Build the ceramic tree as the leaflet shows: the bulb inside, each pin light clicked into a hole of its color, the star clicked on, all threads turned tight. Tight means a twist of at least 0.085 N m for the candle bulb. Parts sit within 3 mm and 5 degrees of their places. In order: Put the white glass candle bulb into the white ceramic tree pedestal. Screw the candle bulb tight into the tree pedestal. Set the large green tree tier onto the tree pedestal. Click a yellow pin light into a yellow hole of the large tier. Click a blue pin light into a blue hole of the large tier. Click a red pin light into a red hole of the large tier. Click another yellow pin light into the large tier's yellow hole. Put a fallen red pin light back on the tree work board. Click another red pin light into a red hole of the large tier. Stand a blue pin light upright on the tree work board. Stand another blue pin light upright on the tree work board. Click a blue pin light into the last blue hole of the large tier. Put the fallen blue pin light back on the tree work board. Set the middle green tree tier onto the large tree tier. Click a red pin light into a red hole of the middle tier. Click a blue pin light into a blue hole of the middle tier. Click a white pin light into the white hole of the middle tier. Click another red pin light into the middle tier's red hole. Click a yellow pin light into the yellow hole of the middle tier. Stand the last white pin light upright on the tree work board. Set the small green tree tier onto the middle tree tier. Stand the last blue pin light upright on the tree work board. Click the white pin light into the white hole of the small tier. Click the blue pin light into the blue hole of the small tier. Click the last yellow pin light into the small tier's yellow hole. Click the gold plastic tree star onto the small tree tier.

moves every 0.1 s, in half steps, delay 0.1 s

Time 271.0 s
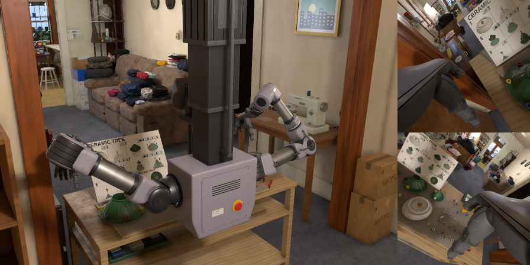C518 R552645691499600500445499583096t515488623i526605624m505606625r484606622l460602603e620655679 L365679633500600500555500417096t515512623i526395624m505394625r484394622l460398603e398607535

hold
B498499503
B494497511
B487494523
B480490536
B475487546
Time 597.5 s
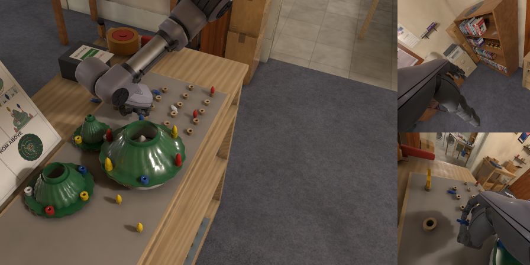C545 R466679448492598516587499549003t515532608i522555609m505544567r488541560l473539555e512595456 L597536255500600500560500580096t515512623i526395624m505394625r484394622l460398603e678464318

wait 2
R500492500502502502500
R500486500504502504500
R500482500508506508500
R502482498513512515500
R504480498519516521500
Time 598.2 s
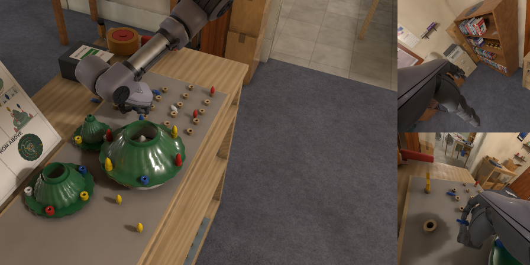C545 R466676447489598519588500547003t515532608i522555609m505544567r488541560l473539555e513595458 L597536255500600500560500580096t515512623i526395624m505394625r484394622l460398603e678464318

R506480498521516525500
R502478502524518527500
R501478510524520529500
R501480514522520531500
R501484516522518531500
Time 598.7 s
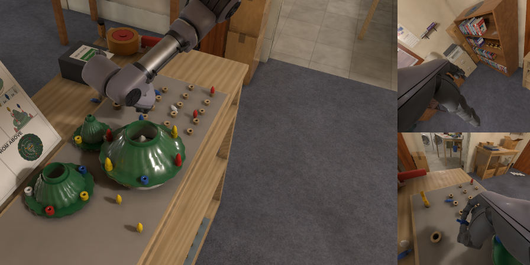C545 R466670449473588540593514533003t515532608i522555609m505544567r488541560l473539555e518596458 L597536255500600500560500580096t515512623i526395624m505394625r484394622l460398603e678464318

R499486520522518533500
R499488522520518533500
R499490526518518533500
R499490526518516533500
R499492526516516535500
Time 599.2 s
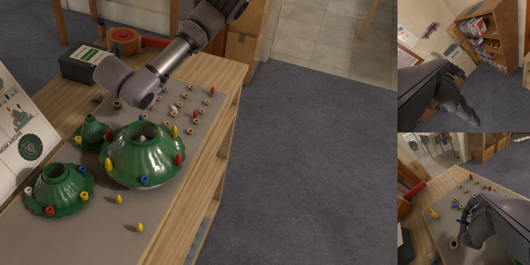C545 R465665456457566562590538521003t515532608i522555609m505544567r488541560l473539555e523597460 L597536255500600500560500580096t515512623i526395624m505394625r484394622l460398603e678464318

R504494528516516537500t501504499i500498500m500500501
R502496528514516537500
R502496528512514537500
R502496528512514539500
R502496528510514537500i500496498
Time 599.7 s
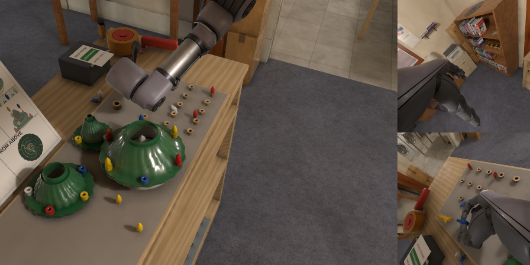C545 R465663463449542575576564516002t516533608i522556611m505544568r488541560l473539555e528597463 L597536255500600500560500580096t515512623i526395624m505394625r484394622l460398603e678464318

R502498530508512540500
R502498534508512540500
R506500534506512540500
R504498532504510540500
R506498532502508540500
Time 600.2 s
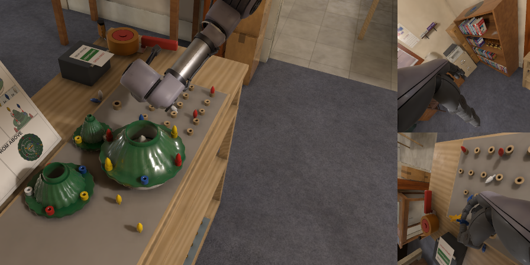C545 R466662471448519583553584514002t516533608i522556611m505544568r488541560l473539555e532597466 L597536255500600500560500580096t515512623i526395624m505394625r484394622l460398603e678464318

R506500532500508540500
R506500534500508540500
R506500534498508542500
R508498534496506542500
R510498532494504538500
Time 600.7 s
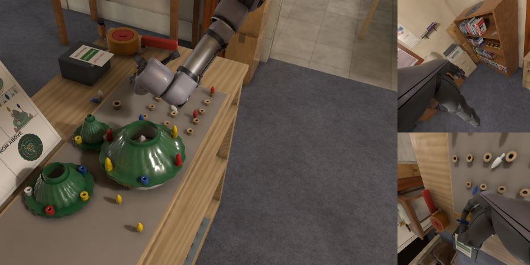C545 R467660481452498588516598511002t516533608i522556611m505544568r488541560l473539555e537594474 L597536255500600500560500580096t515512623i526395624m505394625r484394622l460398603e678464318

R507498520497502524500
R502500508
hold
hold
R507498514495500516500
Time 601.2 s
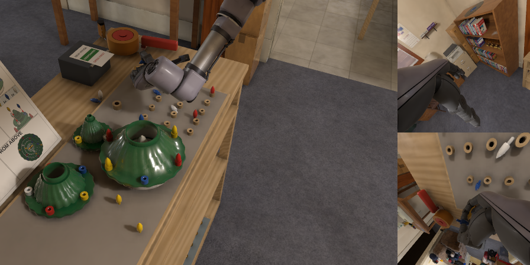C545 R469660484454493589502600509002t516533608i522556611m505544568r488541560l473539555e539593476 L597536255500600500560500580096t515512623i526395624m505394625r484394622l460398603e678464318

R513498525492502533500
R522500533488504539500
R524500529486502541500
R529500524484500541500
R535500520484500539500i500496497
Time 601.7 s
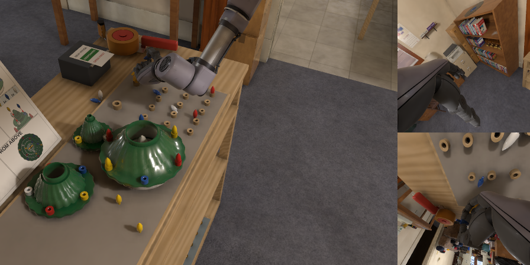C545 R472660490458489590477597501002t516533608i522556611m505544568r488541560l473539555e544590481 L597536255500600500560500580096t515512623i526395624m505394625r484394622l460398603e678464318

R539500512480498537500i500495497m500500499
R540498506478498537500m500500498r500501499l500500499
R542498498478498535500t501504499r500501498
R540498492476496533500m500501498l500501498
R539498488474496532500m500501498r500500498
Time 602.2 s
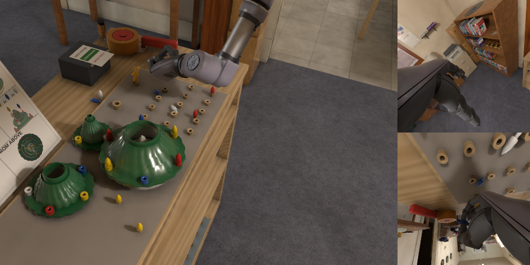C545 R482659492461492592446582484002t516533608i522556610m505544567r488542559l473539554e555585487 L597536255500600500560500580096t515512623i526395624m505394625r484394622l460398603e678464318

R539498486472494532500
R539500480470494530500
R537500482470494528500
R537500480467494524500
R537500478467494522500
